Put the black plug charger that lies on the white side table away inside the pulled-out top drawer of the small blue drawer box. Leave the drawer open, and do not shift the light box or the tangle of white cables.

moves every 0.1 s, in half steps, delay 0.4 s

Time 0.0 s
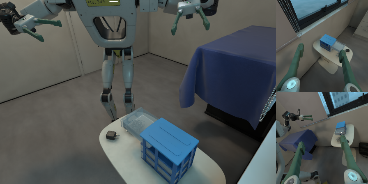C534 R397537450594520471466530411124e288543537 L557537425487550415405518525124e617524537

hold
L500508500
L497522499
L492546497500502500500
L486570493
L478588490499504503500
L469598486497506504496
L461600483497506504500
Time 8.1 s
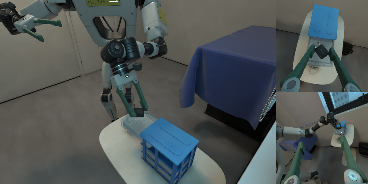C534 R397537450594520471466530411124e288543537 L502602370538582459427500432049e527568467

L499528498
L500544500500498500500
L500554500
L500550500
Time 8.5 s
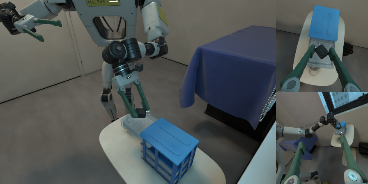C534 R397537450594520471466530411124e288543537 L503604370539582459427500432049e527568467

L500536500
L498520501
L500510500
L500504500
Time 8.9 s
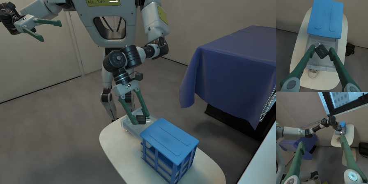C534 R397537450594520471466530411124e288543537 L503614369539582459428500431049e528569468

hold
hold
L500500500499500498511
hold
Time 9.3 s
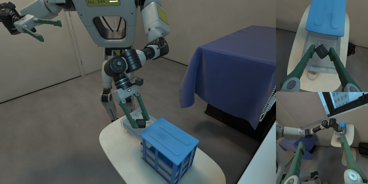C534 R397537450594520471466530411124e288543537 L503617369539582459428500431049e528569468

L500500500500500500500
hold
L500498500
L500492500
L498484501
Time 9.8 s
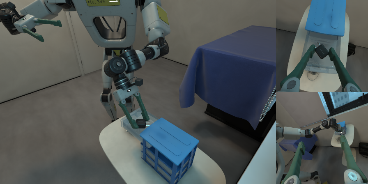C534 R397537450594520471466530411124e288543537 L503617369540582459428500431056e528569468

L495468503
L488448503500500500515
L474426501
L457416502500500500540
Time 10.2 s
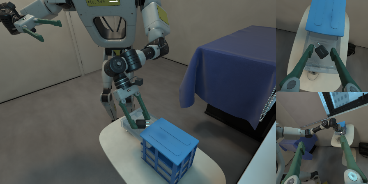C534 R397537450594520471466530411124e288543537 L503616369539582459428500431060e528569468

L439418502500500500540
L428428501502500499540
L427444499501498497540
L434460500499498498528
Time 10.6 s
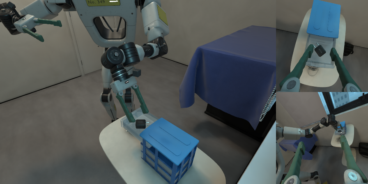C534 R397537450594520471466530411124e288543537 L498603370539582458427499431064e523567466

L453476502500500500500
L470486501
L487494500
hold
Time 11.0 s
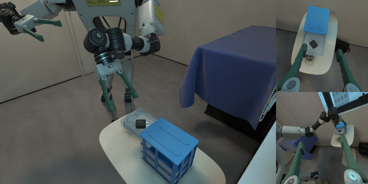C534 R397537450594520471466530411124e288543537 L483589370540582459428500431118e511559461

hold
hold
hold
hold
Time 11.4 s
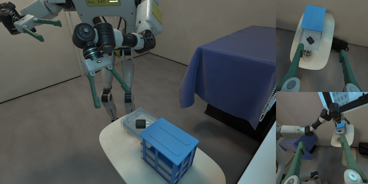C534 R397537450594520471466530411124e288543537 L478586370540582459428500431124e508557460

R500500500
hold
hold
hold
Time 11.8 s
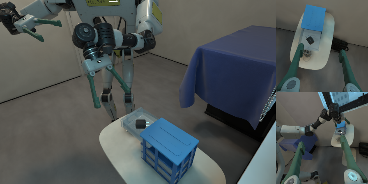C534 R397537450594520471466530411124e288543537 L478586370539582459428500431124e508557460

hold
hold
hold
hold
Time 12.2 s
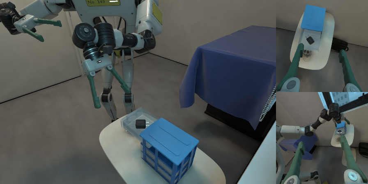C534 R397537450594520471466530411124e288543537 L478586370539582459428500431124e508557460

done
